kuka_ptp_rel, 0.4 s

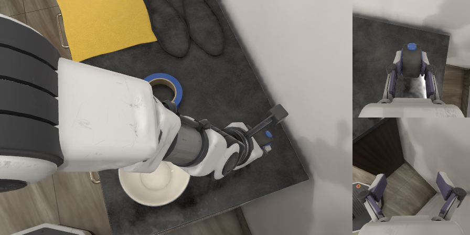R joints 144 35 106 49 -24 60, 616 -318 202, 51 54 -67, 75 -66 4, 96. L joints 118 -12 87 47 13 152, 746 186 76, 66 12 -74, 17 -99 -1, 31. Torso joints 630. Camera 500 63 644, 16 37 -92, 95 -32 3

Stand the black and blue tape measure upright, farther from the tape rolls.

R: PTP_REL {A1 0.00, A2 0.04, A3 -0.02, A4 -0.06, A5 -0.01, A6 0.03}
L: PTP_REL {A1 -0.22, A2 -0.09, A3 -0.39, A4 0.73, A5 -0.06, A6 -0.67}
L: GRIP(0.0)
